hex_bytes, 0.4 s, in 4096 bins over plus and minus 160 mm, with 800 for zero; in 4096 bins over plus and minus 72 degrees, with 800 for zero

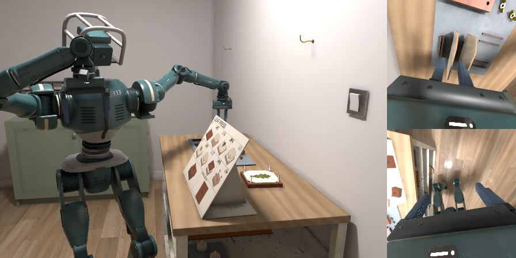R -329 182 929, 0 100 0, -85 0 -53, 110. L 174 375 1810, 0 100 0, -99 0 -14, 30. Base. Camera 516, 0 23 97, 100 0 0

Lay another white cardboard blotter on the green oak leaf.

800800800800800800000800800800800800800FFF800800800
